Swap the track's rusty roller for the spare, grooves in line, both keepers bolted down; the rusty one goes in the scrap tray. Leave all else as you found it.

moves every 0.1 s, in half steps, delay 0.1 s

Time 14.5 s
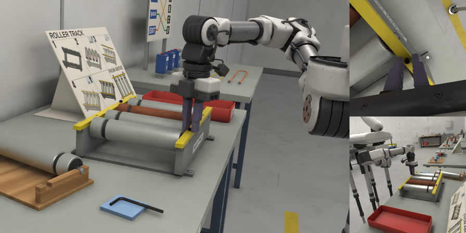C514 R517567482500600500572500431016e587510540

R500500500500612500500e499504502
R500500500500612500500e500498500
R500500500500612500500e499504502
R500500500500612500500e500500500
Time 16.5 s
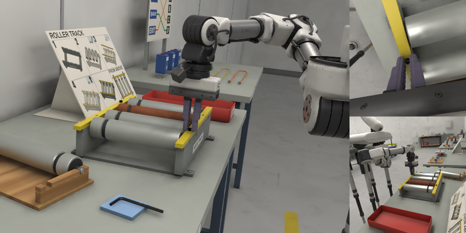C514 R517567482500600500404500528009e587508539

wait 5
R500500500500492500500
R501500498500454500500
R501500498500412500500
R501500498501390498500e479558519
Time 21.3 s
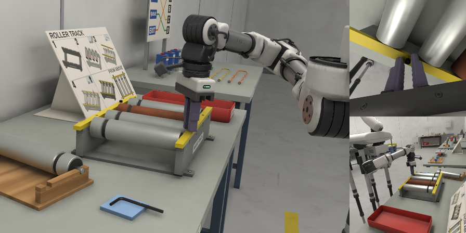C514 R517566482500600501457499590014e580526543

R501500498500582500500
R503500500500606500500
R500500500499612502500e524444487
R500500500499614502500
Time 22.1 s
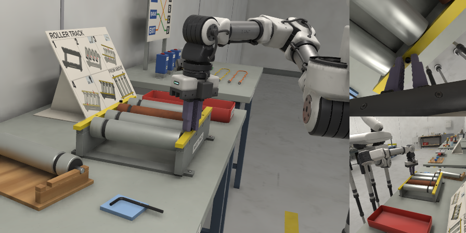C514 R517567482500600501584500554014e586510539

R500500500499612502500e500502500
R500500500499614502500e503500500
R500500500500614500500e502500501
R500500500500614500500e499504502
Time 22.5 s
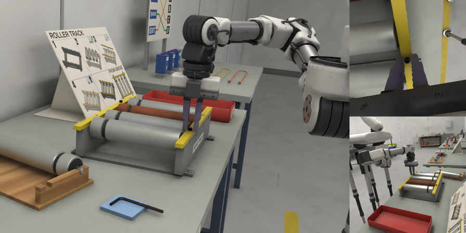C514 R517567482500600500597500474014e586510540

R500500500500612500500e501496498
R500500500500612500500e500500500
R500500500502614501500e500500500
R500500500500614503500e498502499
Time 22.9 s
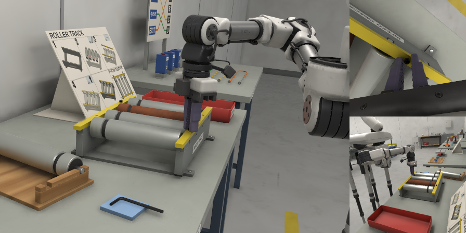C514 R517567482500600500546500411014e586510539

R500500500499614502500e503504503
R500500500499614502500e501496498
R500500500500612500500e497500500
R500500500500612500500e497502500
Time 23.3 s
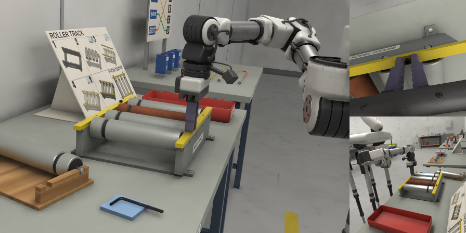C514 R517567482499600500464500407014e587510539

R500500500500614500500e498498499
R500500500500614500500e500500500
R500500500500614500500e501496498
R500502500500614500500e499502502
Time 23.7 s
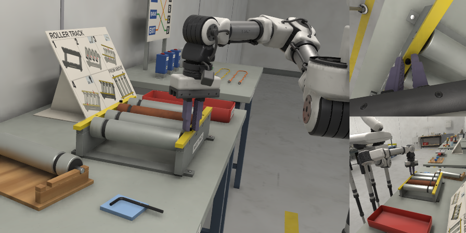C514 R517567482500600500407500464014e586510539

R500500500500610500500e504486495
R500500500499574502500
R499500502500532500500
R500500500
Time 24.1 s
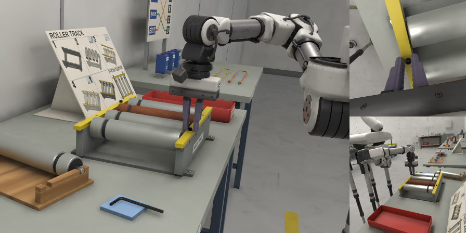C514 R517567482500600500404500527014e587508538

R500500500500500500500
R500500500500498500486
hold
R500500500500500500500
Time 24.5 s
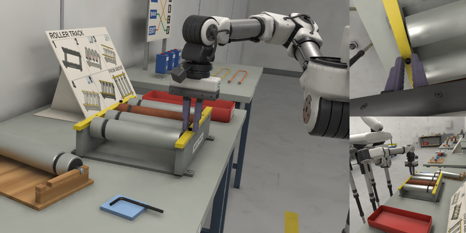C514 R517567482500600500404500528013e587507538

hold
R501500498500498500500
R501500498500462500500
R501500498500418500500
R501500498500392500500e480560520
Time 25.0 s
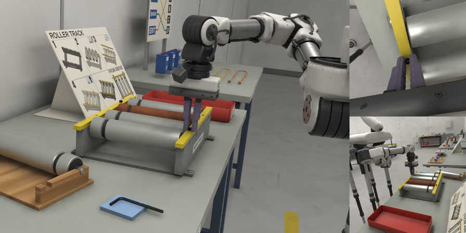C514 R517567482500600501402500518009e587508539

R501500498500386500500
R501500498500386497500
R501500498500384497500e481542510
R500500497500384500500e490524505
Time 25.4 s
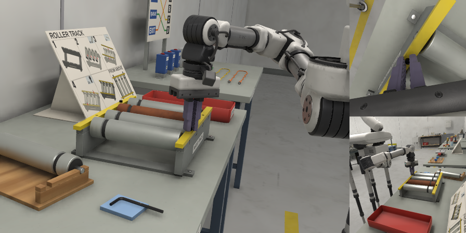C514 R517567482500600501419500442009e583520542

R500500497500386500500e502500501
R500500497498386499500e500500500
R500500497498384499500e500500500
R500500497500384500500e499506502
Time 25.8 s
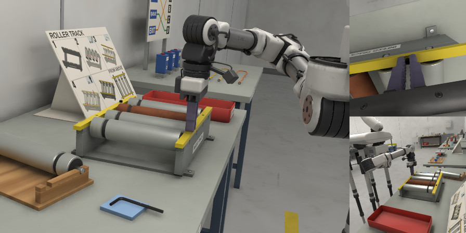C514 R517567482500600501489501401009e582522543

R500500497500386500500e504496501
R500500497498386499500e496510502
R500500497498384499500e500500500
R500500497498384499500e500500500
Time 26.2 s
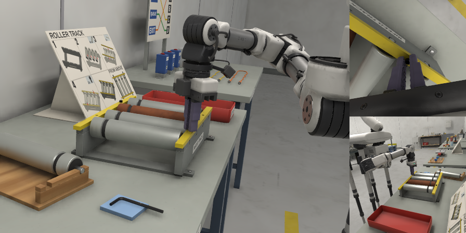C514 R517567482500600501566501425009e582523543

R500500497498384499500e500500500
R500500497498384499500e497504500
R501500496500386500500e497504500
R501500496500386500500e501494498
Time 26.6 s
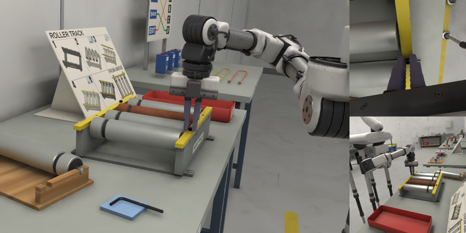C514 R517567482500600501600500500009e582523543

R501500496498384499500e496504499
R501500496500384497500e497500500
R501500496500384497500e496504502
R501500496498386499500e501494498
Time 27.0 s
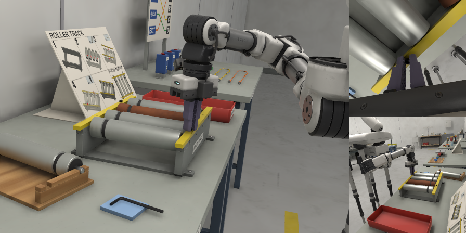C514 R517567482500600501567500574009e582523543

R501500496498386499500e494508500
R503500497498384499500e497506500
R503500497498388499500e494512500
R503500497500422500500
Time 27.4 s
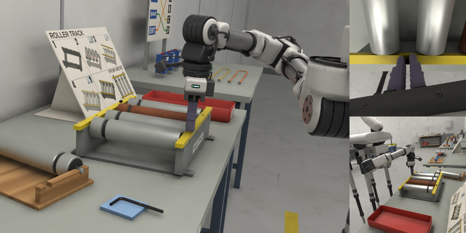C514 R517566482500600500490499600009e581523543

R501500498500466500500
hold
hold
R501500498498500499515
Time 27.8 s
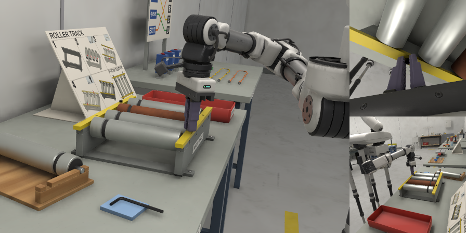C514 R517566482499600501457499590009e581526543

R501500498498500499505
hold
hold
R501500498500502500500
R500500500500538500500
